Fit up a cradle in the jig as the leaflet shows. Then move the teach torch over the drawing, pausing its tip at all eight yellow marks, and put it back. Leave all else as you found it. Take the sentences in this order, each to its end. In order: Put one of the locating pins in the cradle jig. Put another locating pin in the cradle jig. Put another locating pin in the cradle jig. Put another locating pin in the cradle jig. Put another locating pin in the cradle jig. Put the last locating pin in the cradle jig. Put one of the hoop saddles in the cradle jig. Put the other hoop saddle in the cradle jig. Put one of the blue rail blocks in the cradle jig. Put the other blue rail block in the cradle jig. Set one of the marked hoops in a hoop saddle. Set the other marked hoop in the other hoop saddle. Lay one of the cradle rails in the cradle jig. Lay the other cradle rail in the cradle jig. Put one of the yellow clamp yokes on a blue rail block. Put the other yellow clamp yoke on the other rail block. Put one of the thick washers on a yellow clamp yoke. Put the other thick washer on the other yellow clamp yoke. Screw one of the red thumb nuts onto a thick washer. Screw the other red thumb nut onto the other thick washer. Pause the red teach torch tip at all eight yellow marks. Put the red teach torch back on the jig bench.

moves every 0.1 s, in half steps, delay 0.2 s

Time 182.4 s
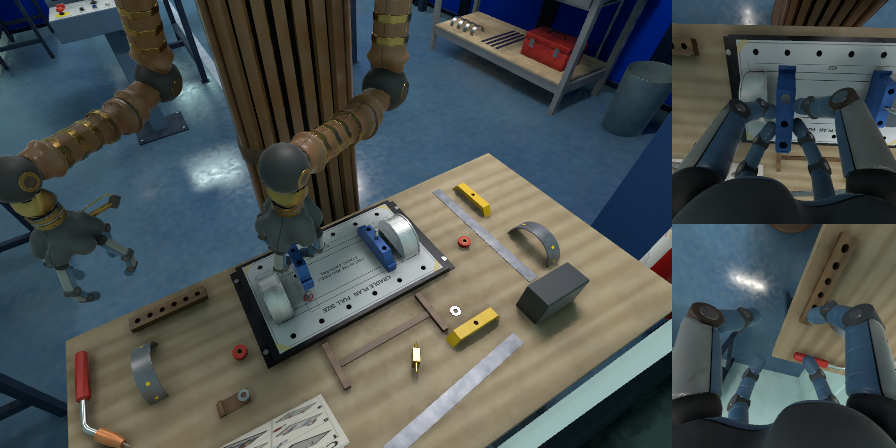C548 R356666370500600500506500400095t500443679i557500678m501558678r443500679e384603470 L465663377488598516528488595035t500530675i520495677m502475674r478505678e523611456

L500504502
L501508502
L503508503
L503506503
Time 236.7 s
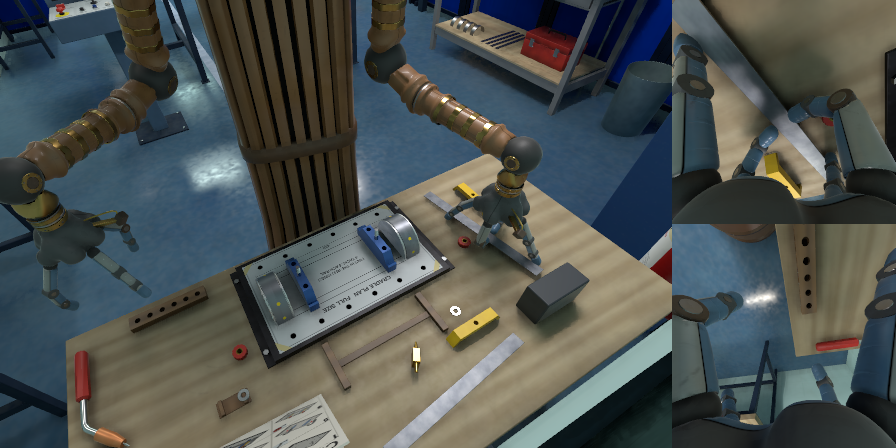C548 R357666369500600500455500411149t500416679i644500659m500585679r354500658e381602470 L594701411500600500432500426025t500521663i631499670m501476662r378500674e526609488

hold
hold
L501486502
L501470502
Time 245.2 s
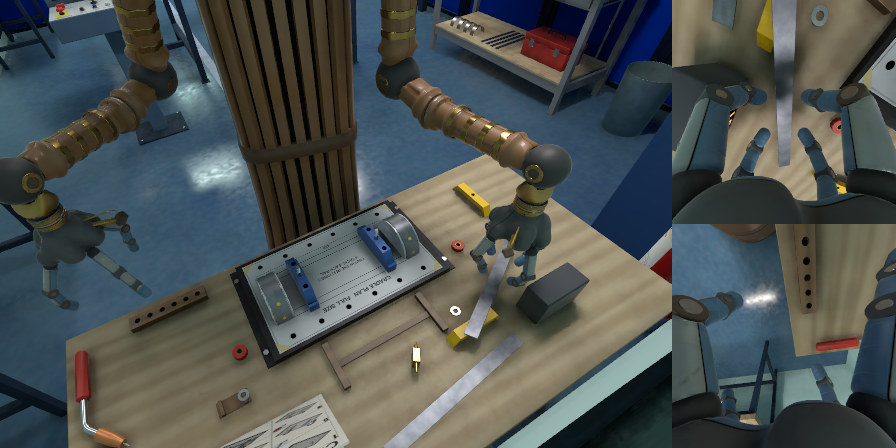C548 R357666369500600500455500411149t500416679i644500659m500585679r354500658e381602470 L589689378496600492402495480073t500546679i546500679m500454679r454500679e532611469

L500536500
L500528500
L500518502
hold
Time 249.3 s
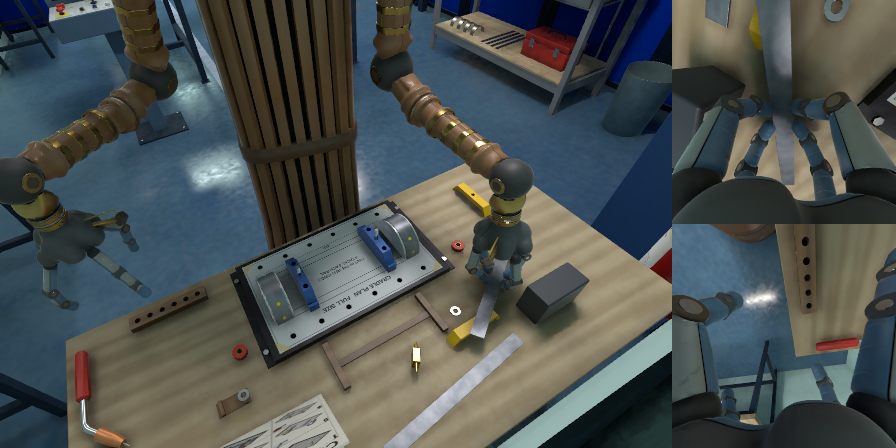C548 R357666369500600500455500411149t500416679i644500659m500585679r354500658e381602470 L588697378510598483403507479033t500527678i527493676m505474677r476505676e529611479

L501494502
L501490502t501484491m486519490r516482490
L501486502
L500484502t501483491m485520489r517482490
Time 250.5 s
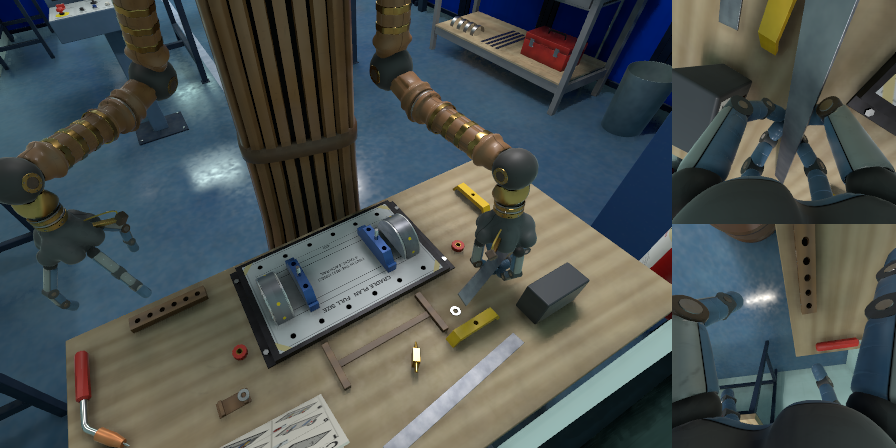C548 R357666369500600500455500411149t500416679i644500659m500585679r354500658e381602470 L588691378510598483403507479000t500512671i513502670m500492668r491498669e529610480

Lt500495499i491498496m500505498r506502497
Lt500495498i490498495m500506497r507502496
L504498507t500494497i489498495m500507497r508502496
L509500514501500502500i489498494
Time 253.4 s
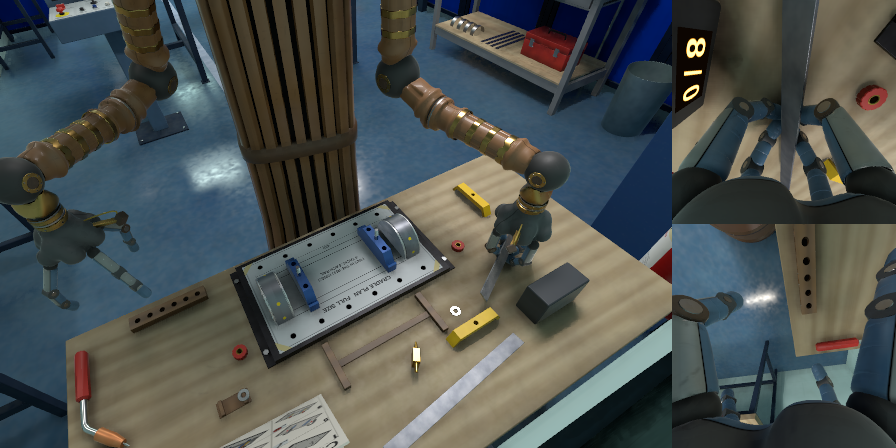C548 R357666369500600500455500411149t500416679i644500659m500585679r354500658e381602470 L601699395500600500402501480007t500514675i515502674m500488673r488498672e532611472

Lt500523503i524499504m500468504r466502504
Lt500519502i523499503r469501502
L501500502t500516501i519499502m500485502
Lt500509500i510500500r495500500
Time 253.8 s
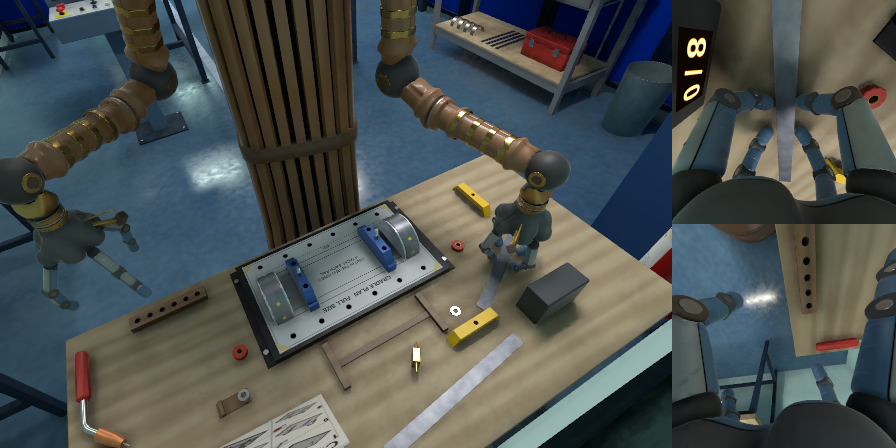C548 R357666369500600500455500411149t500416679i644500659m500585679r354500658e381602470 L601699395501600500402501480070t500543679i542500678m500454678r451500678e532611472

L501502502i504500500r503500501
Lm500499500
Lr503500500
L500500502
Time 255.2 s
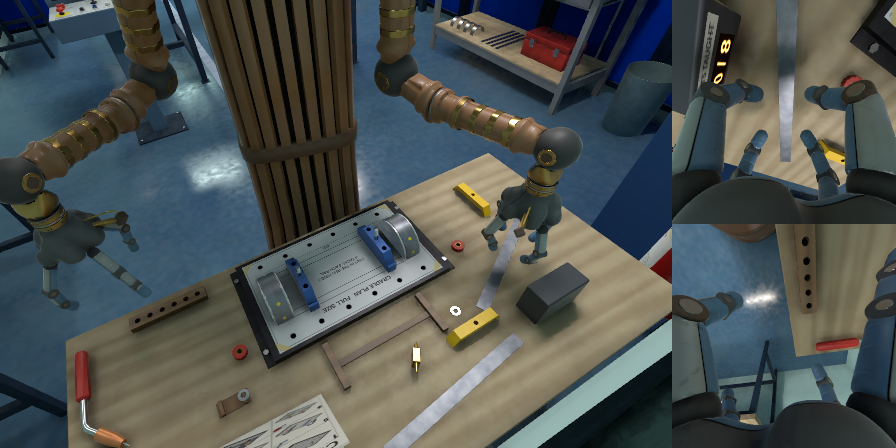C548 R357666369500600500455500411149t500416679i644500659m500585679r354500658e381602470 L601685395501600500402501480085t500552679i552500679m500448679r448500679e532611473

L500496502
L501478504
L501464504
L499474504
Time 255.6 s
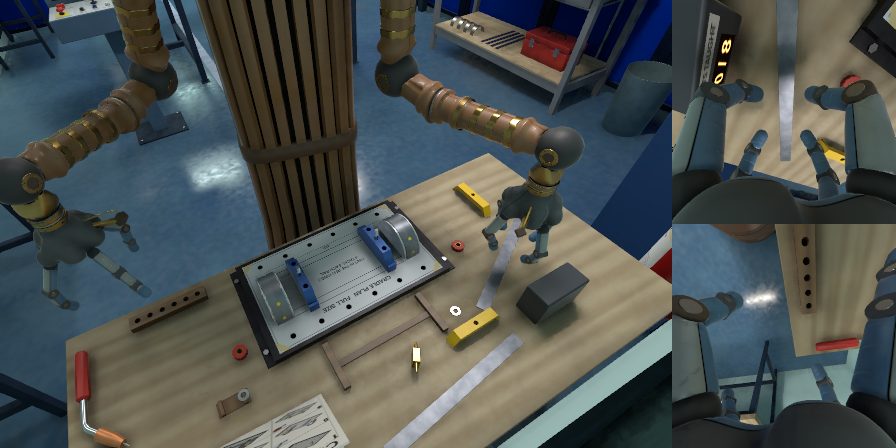C548 R357666369500600500455500411149t500416679i644500659m500585679r354500658e381602470 L601684395500600500402501480085t500552679i552500679m500448679r448500679e532611473

L500492502
hold
hold
Li501500500r499500500
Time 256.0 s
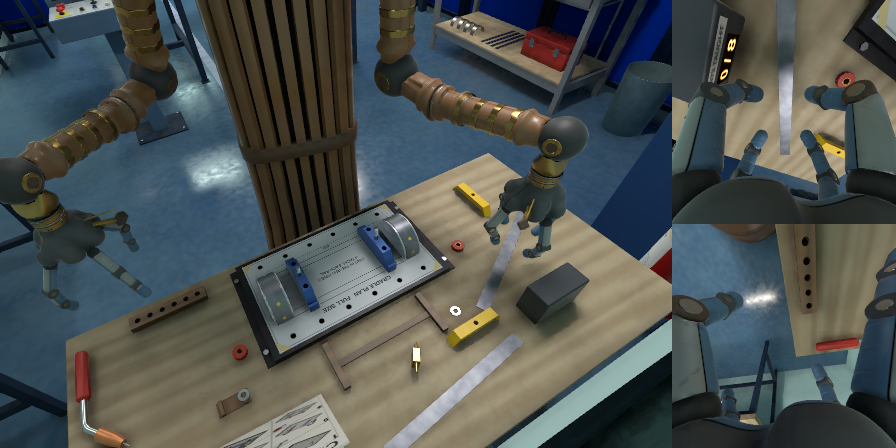C548 R357666369500600500455500411149t500416679i644500659m500585679r354500658e381602470 L601679395501600500402501480085t500552679i552500679m500448679r448500679e532611473

Lt500508503i513500503m500492502r485500503
Lt500524505i540500504m500473504r457500503
Lt500542503i574500490m500455502r435500494
Lt500545498i569500482m500454498r433500482
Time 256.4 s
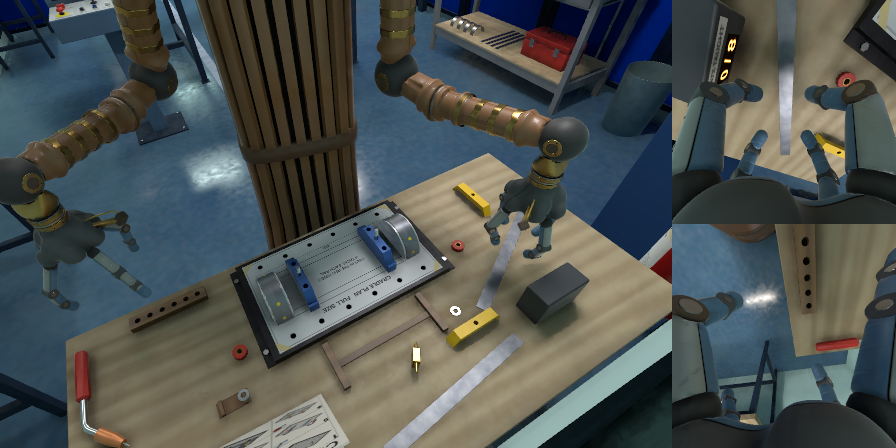C548 R357666369500600500455500411149t500416679i644500659m500585679r354500658e381602470 L601679395500600500402501480089t500554680i556500680m500446679r444500680e532611473

Lt500528496i543500481m500469496r450500477
Lt500515496i527499484r475500486
Lt500507497i529498480m500495498r487500490
Li533498476
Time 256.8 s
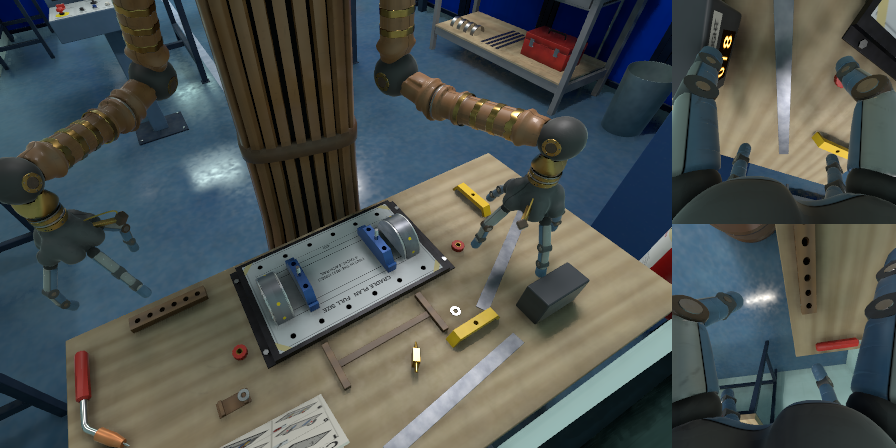C548 R357666369500600500455500411149t500416679i644500659m500585679r354500658e381602470 L601680397500600501402500479190t500605681i615501679m500395681r367500667e531611474

Lt500493500i534498474m500502500
Lt500487501i531498478m500508500
Li530499479m500511500
Lm500510499
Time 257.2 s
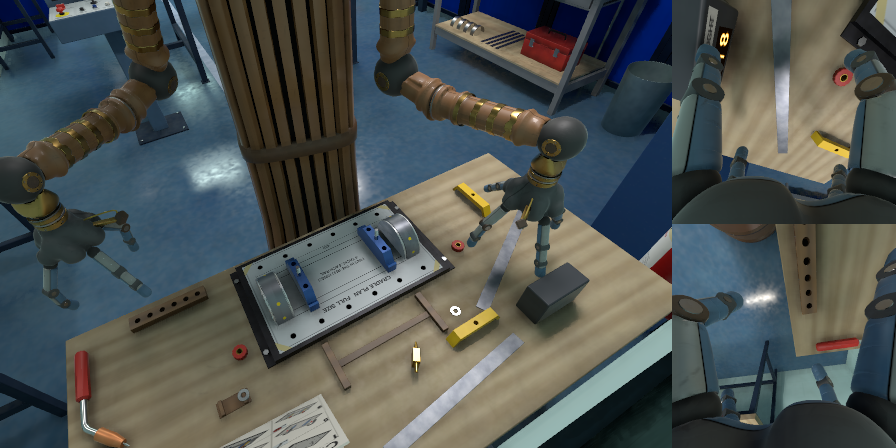C548 R357666369500600500455500411149t500416679i644500659m500585679r354500658e381602470 L601680397500600502402500480195t500609678i617501678m500391679r355500658e532611473

Lt500497499m500510499
Lm500511500
Lt500495500m500512500
Lt500492500m500512500
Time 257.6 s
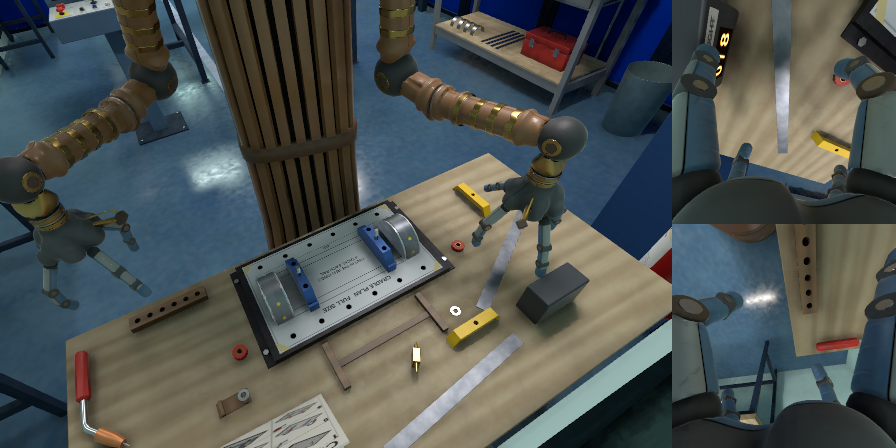C548 R357666369500600500455500411149t500416679i644500659m500585679r354500658e381602470 L601680397500600502402500480170t500597679i616502678m500407679r354500658e532611473

Lt500490500m500512500
Lt500491500m500512500
Lt500492500m500512500
Lt500492500m500512500
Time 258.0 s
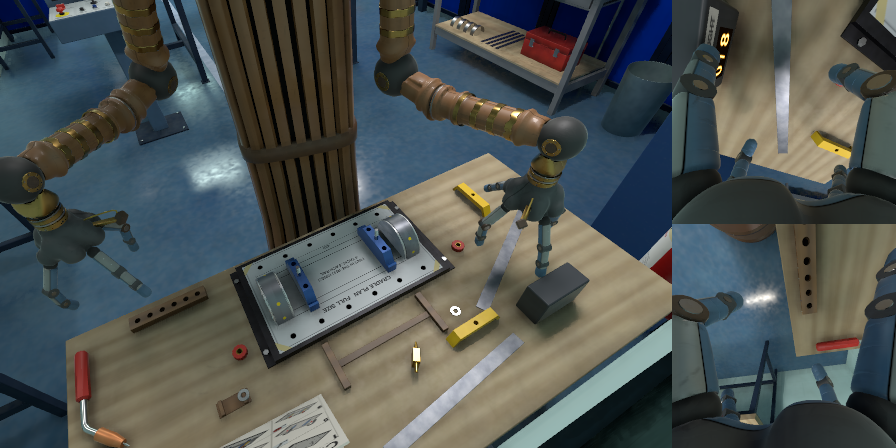C548 R357666369500600500455500411149t500416679i644500659m500585679r354500658e381602470 L601680397500600502402500479149t500588679i616502678m500420679r354500658e532611473

Lt500492500m500512500
Lt500491500m500512500
Lt500491500m500512500
Lt500490500m500512500
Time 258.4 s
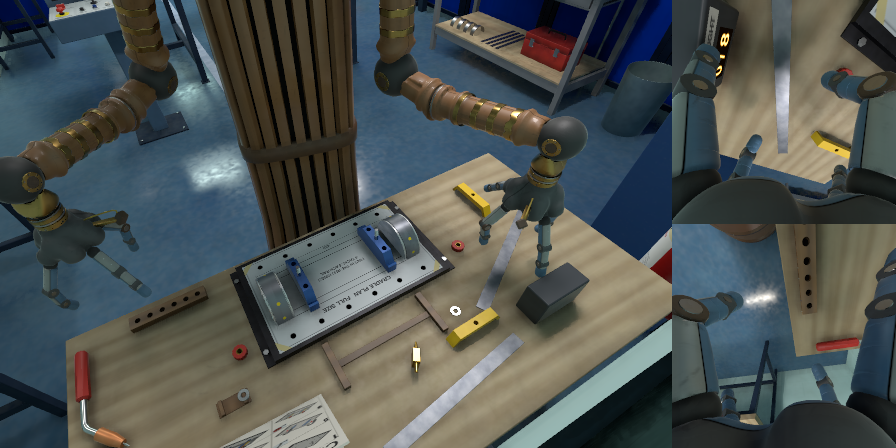C548 R357666369500600500455500411149t500416679i644500659m500585679r354500658e381602470 L601680397500600502402500479120t500576679i616502678m500437679r354500658e532611473

Lt500488500m500512500
Lt500488500m500512495
Lt500488500m500512490
Lt500488500m500511487
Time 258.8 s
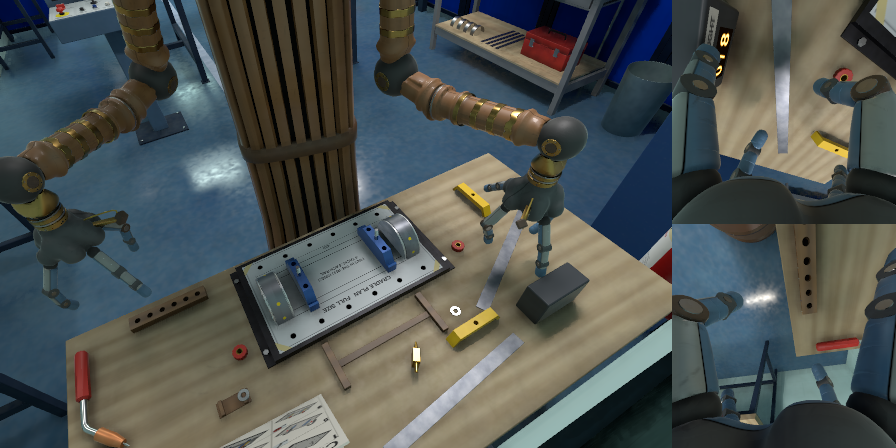C548 R357666369500600500455500411149t500416679i644500659m500585679r354500658e381602470 L601680397500600502402500479091t500562679i616502678m500452679r354500658e532611473

Lt500488498m500510489
Lt500488493m500504494
Lt500489490m500503498
Lt500490488
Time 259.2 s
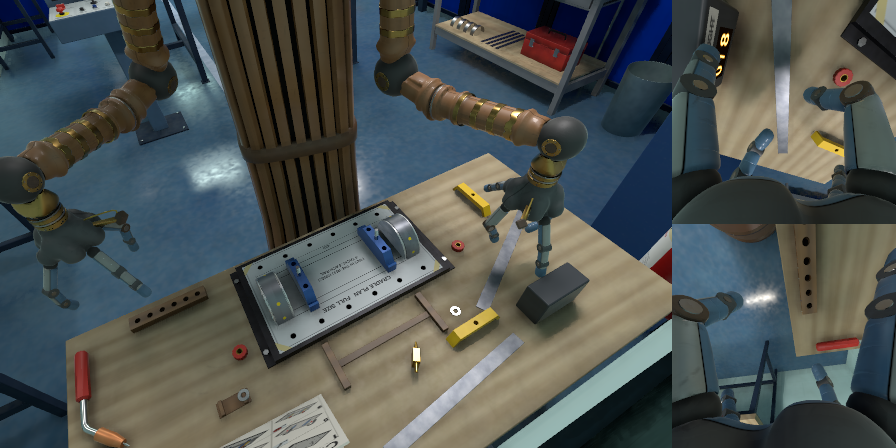C548 R357666369500600500455500411149t500416679i644500659m500585679r354500658e381602470 L601680397500600502402500479064t500549678i616502678m500465665r354500658e532611473

Lt500491494i529498480m500504498
Lt500494500i525498484m500511494r505500504
Lt500491498i519498489m500518489r508500506
Lt500489494i512498493m500518488r508500506
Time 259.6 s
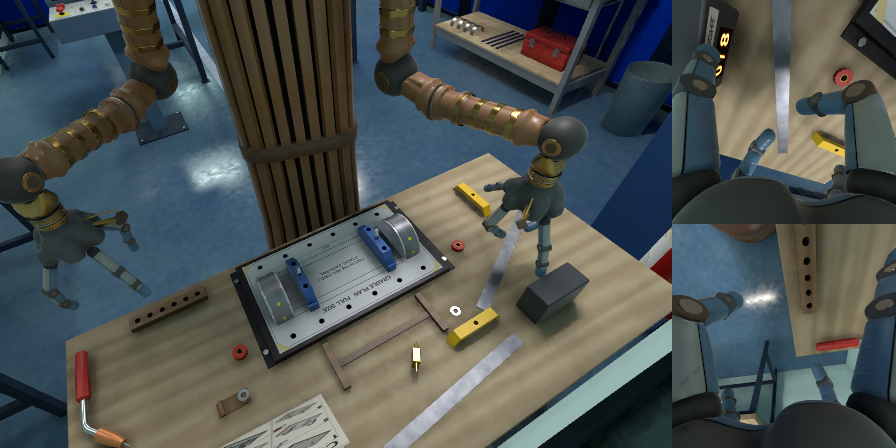C548 R357666369500600500455500411149t500416679i644500659m500585679r354500658e381602470 L601680397500600502402500479046t500534666i616502677m500469663r354500658e532611473

Lt500493494i507499496m500508496r508500506
Lt500507500i535499477m500484510r494500496
Lt500509502i540499473
Li543498470r492500494
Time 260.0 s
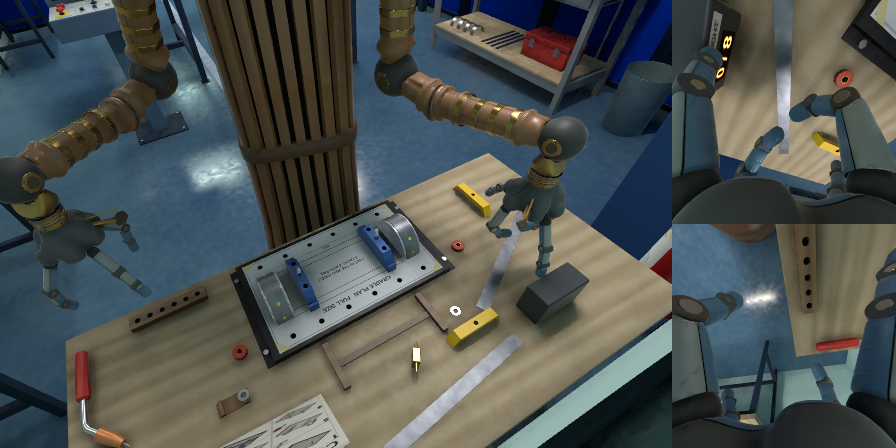C548 R357666369500600500455500411149t500416679i644500659m500585679r354500658e381602470 L601680396500600501402500480017t500523661i612501679m500486653r364500665e532611473

Lt500502500i542498467
Li543497465
Li544497462
Lr498500498
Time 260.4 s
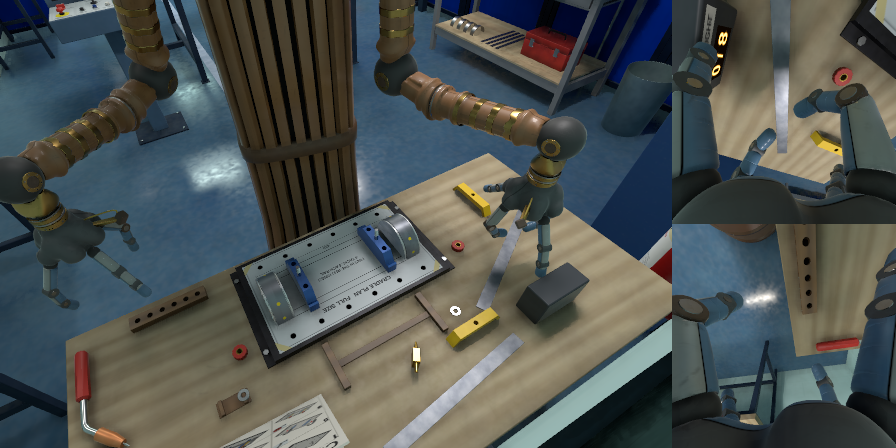C548 R357666369500600499455499411149t500416679i644500659m500585679r354500658e381602470 L600680398500600503402500480043t500532663i620502676m500469663r355500659e532611473

Li546497456
Li548497453
Li550497450
hold
Li551497445
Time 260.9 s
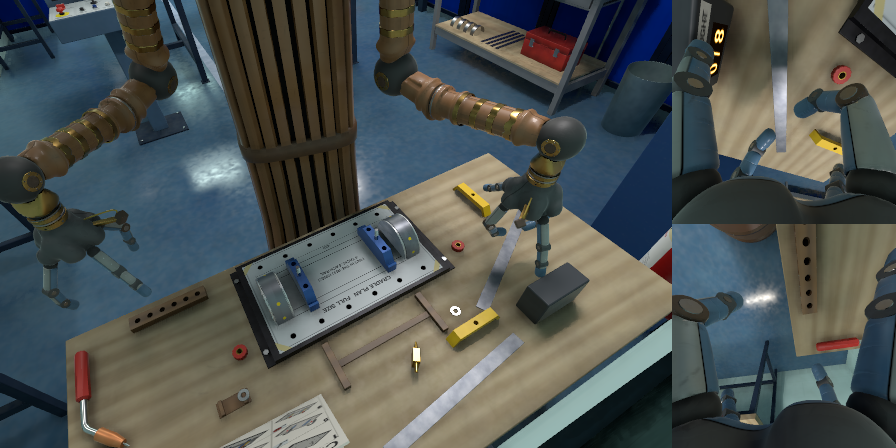C548 R357666370500600499455499411149t500416679i644500659m500585679r354500658e381602470 L600680399499600503402500480043t500532663i623501674m500469663r356500659e532611473

Li551497443
hold
hold
Li550497444
hold
hold
Li550497444
hold
Li550496444
hold
L509492469490498498500
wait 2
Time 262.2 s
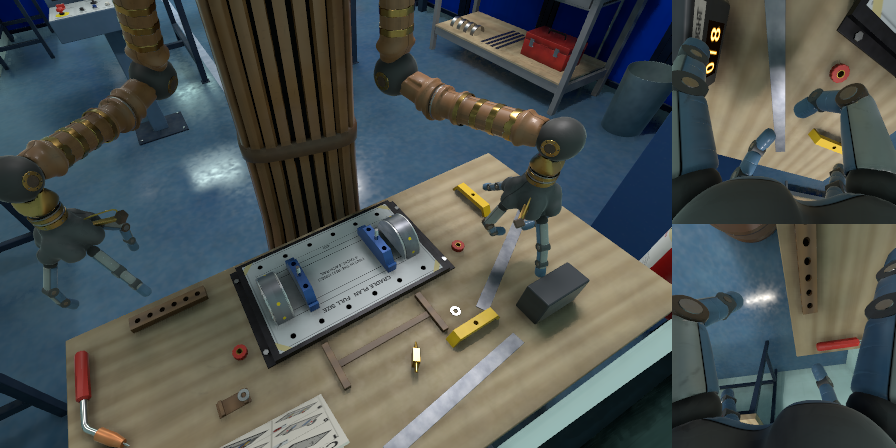C548 R357666370500600499455499411149t500416679i644500659m500585679r354500658e381602470 L600680399499600504402500480043t500532663i625500673m500469663r356500659e532611473

L509492469490500498500
L504490466490506498500
L499490461490514498500
L493494457490522498500
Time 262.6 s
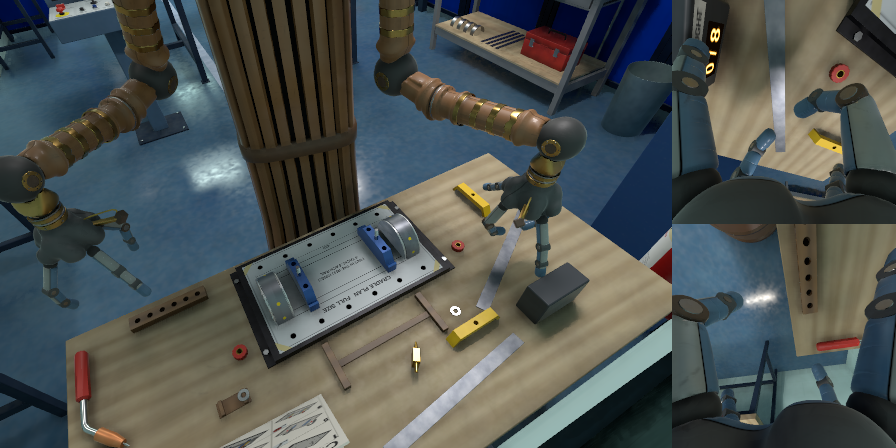C548 R357666370500600499455499411149t500416679i644500659m500585679r354500658e381602470 L600680399498600504402499481043t500532663i625499673m500469663r356500659e532611473

L492498457490528498500
L495504460490530498500i550502444
L498508465492530498500
L501510467492528498500
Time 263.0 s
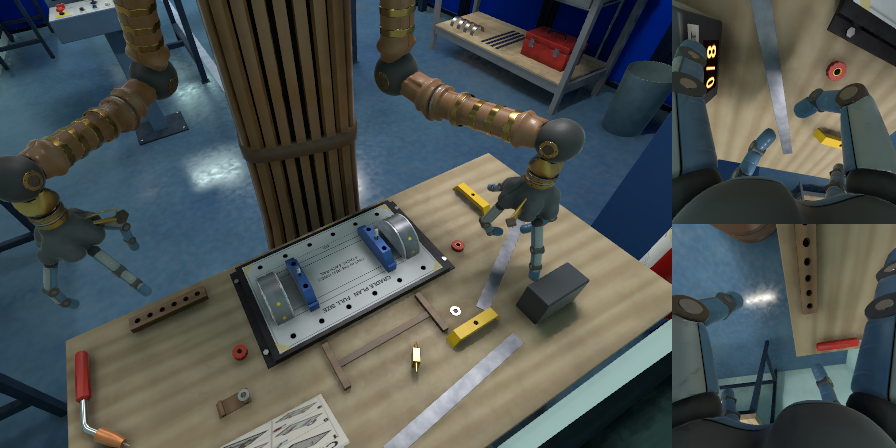C548 R357666370500600499455499411149t500416679i644500659m500585679r354500658e381602470 L598681397499600503400499498043t500532663i629499670m500469663r356500659e532611473

L503512478494524499500i520498475
L500518498498522500500i496502505
L499516504498518500500i491502510
L499508506498510500500i490501511
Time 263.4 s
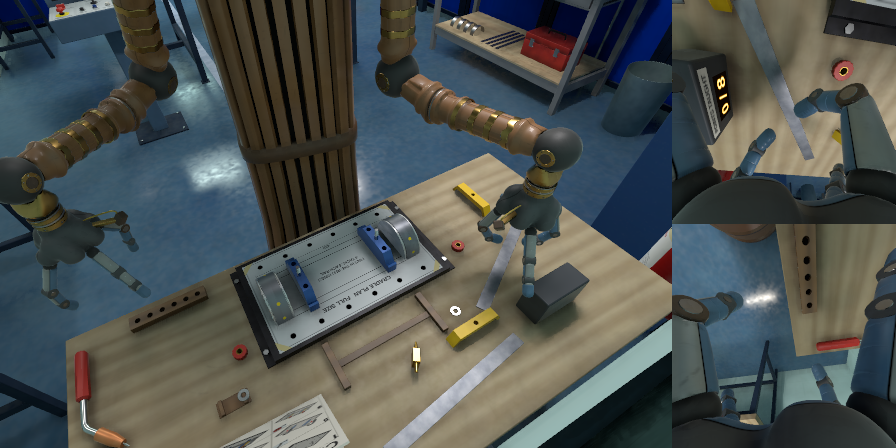C548 R357667369500600500455500411149t500416679i644500659m500585679r354500658e381602470 L598684391500600501402500520043t500532663i657498645m500469663r356500659e532611472

Li492501509
hold
hold
hold
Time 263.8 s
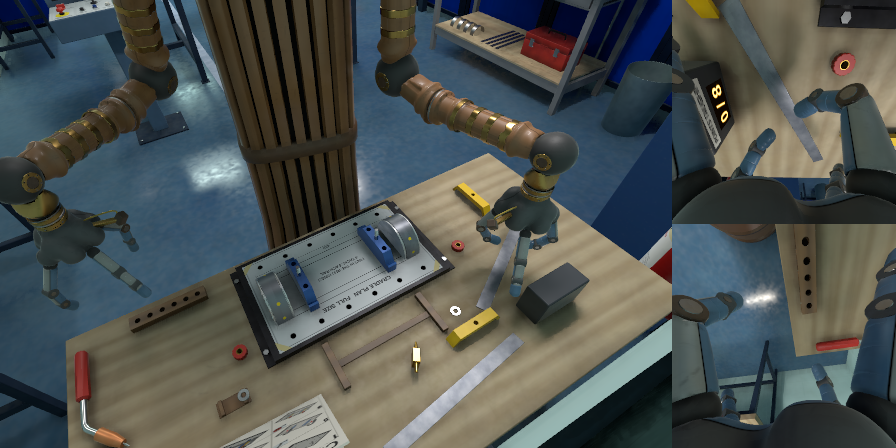C548 R357666369500600500455500411149t500416679i644500659m500585679r354500658e381602470 L598685392500600500404500527043t500532663i647500656m500469663r356500659e532611473

hold
hold
hold
L500498502
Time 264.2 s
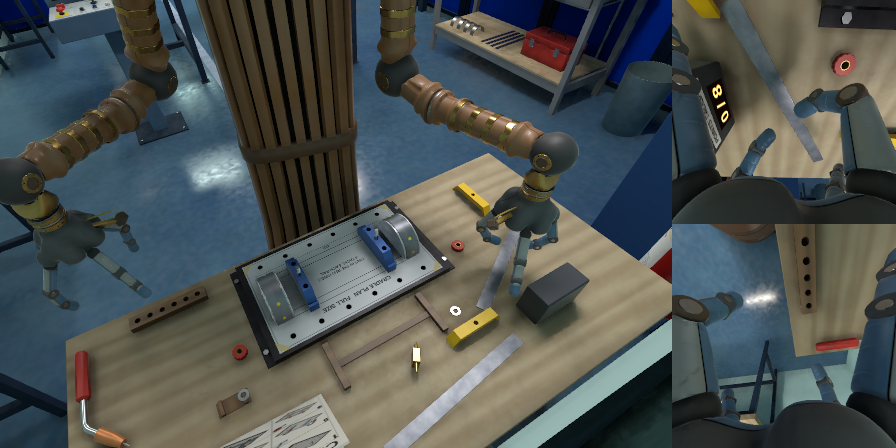C548 R357667369500600500455500411149t500416679i644500659m500585679r354500658e381602470 L598686392500600500404500526043t500532663i645500658m500469663r356500659e532611473

hold
hold
hold
L501522502
L504544501
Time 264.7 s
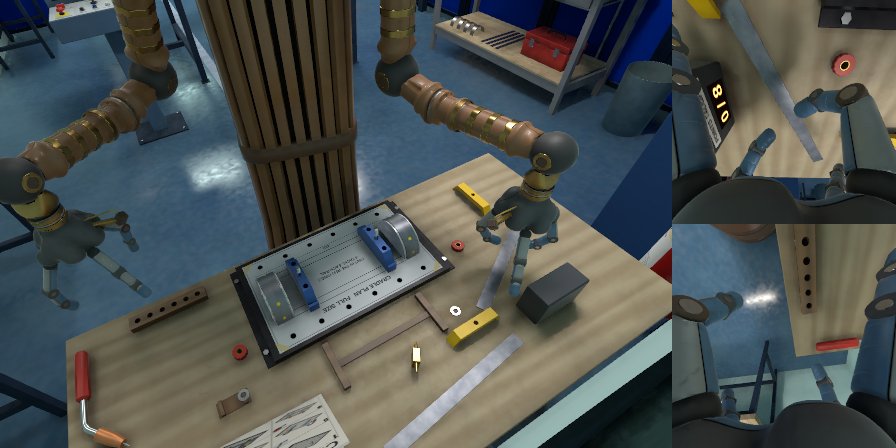C548 R357666369500600500455500411149t500416679i644500659m500585679r354500658e381602470 L597685392500600500404500526043t500532663i645500658m500469663r356500659e532611473

L502556500
L500558502
L501550504
L503536503
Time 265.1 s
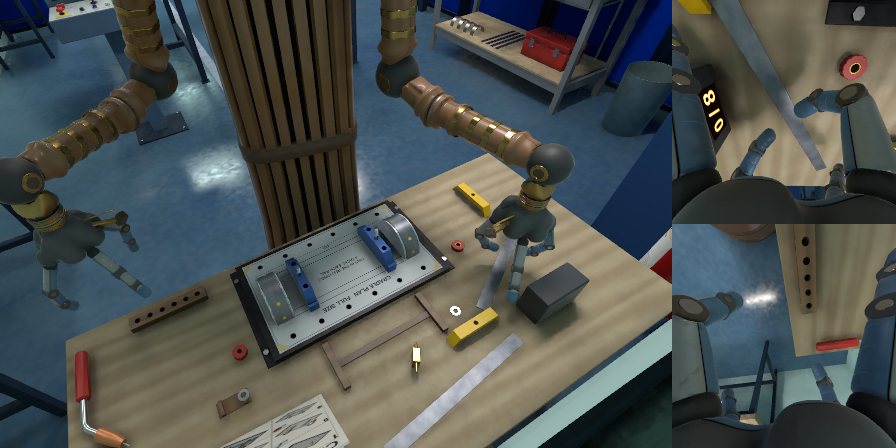C548 R357666369500600500455500411149t500416679i644500659m500585679r354500658e381602470 L598694392500600500404500526044t500532663i645500658m500469663r356500659e532611471

L501520502
hold
L500498502500500500500
hold
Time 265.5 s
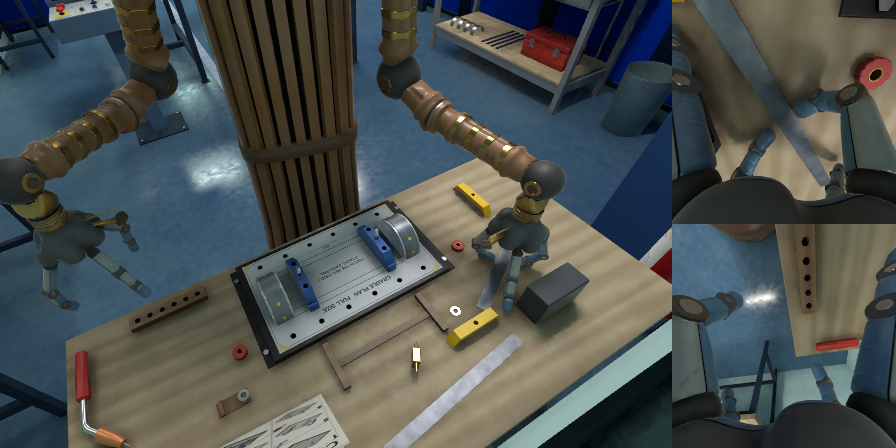C548 R357666369500600500455500411149t500416679i644500659m500585679r354500658e381602470 L598703392500600500403500526044t500532663i645500658m500469663r356500659e533611470

hold
L500502502
hold
L501502502
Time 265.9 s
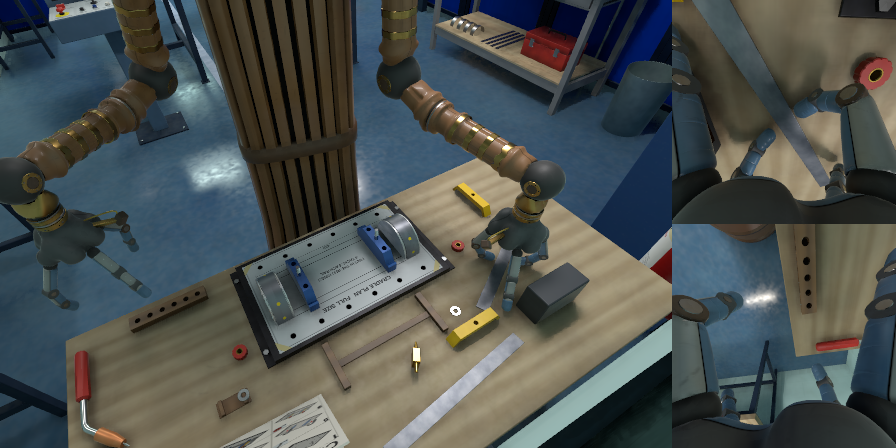C548 R357666369500600500455500411149t500416679i644500659m500585679r354500658e381602470 L598702392500600500403500526044t500532663i645500658m500469663r356500659e533611470

L501502502
L500502502
L500502502
L500502502
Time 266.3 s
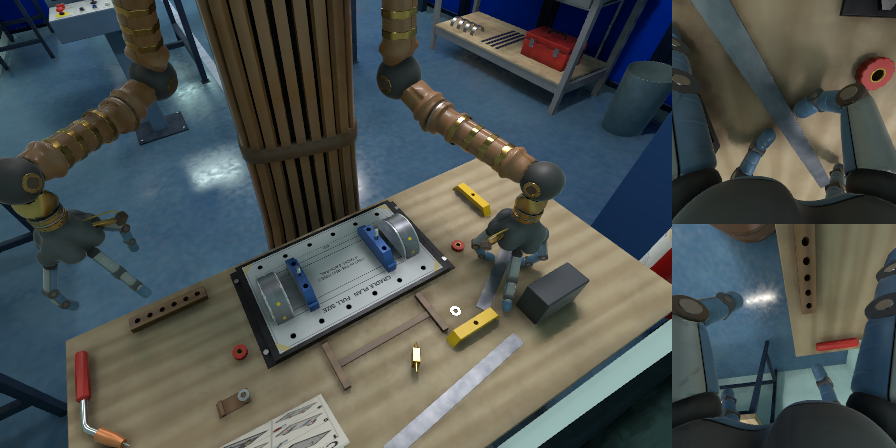C548 R357666369500600500455500411149t500416679i644500659m500585679r354500658e381602470 L598703392500600500403500526044t500532663i645500658m500469663r356500659e533611470

hold
L500502500
hold
L501502502
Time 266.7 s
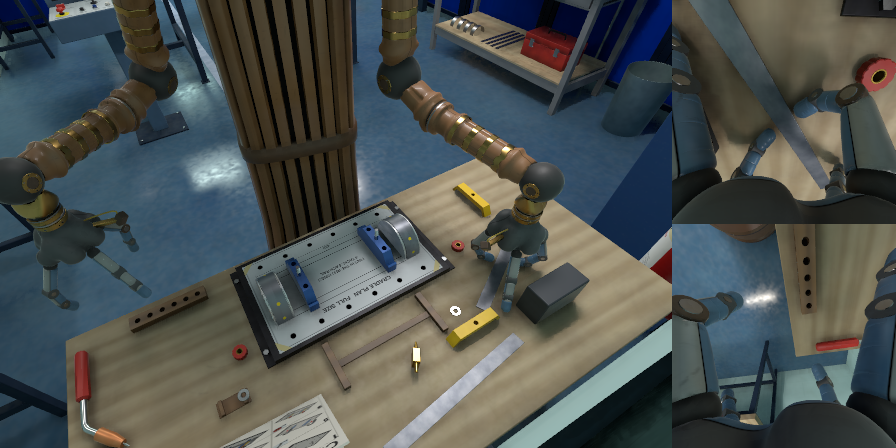C548 R357666369500600500455500411149t500416679i644500659m500585679r354500658e381602470 L598704392500600500403500526044t500532663i645500658m500469663r356500659e533611470

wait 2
Lt500497500m500502500r498500498
L500502502t500495500m500504500
L500504502t500495500m500504500
Lt500496501m500504501
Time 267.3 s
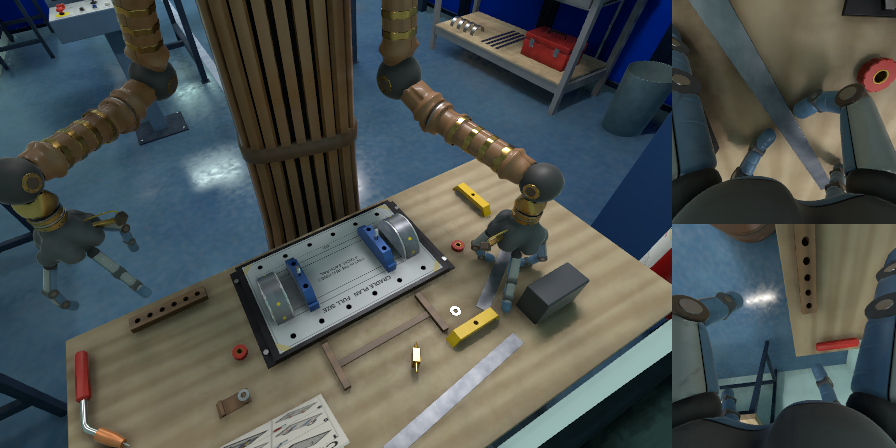C548 R357666369500600500455500411149t500416679i644500659m500585679r354500658e381602470 L598704392500600500403500526038t500529662i645500658m500471662r357500660e533611470

L501506502t500496501m500504501
Lt500496501m500504501
Lt500502501m500504501
L501506502t500499499m500503499
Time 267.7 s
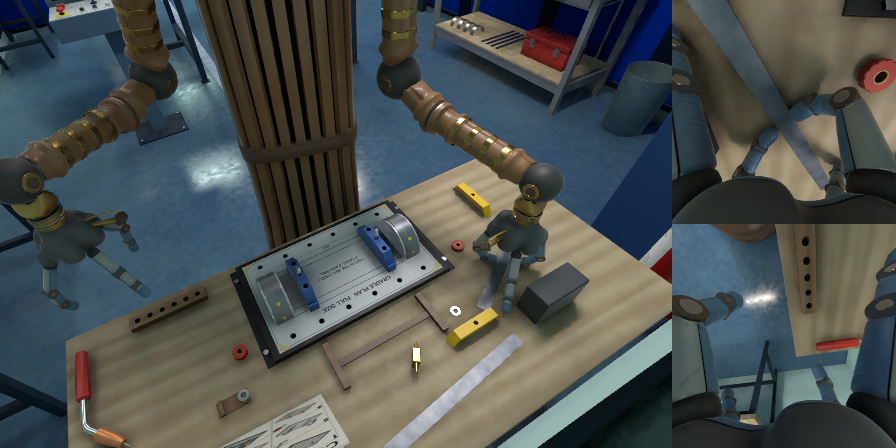C548 R357667369500600500455500411149t500416679i644500659m500585679r354500658e381602470 L598704392500600500404500526029t500524663i645500658m500476663r357500660e533611469

Lt500493495i498500502m500511493r501500500
Lt500486491i494500505m500518487r504500503
Lt500485490i490500508m500521485r507500505
Lm500521484r507500505
Lt500485490i492500506m500522484r507500505
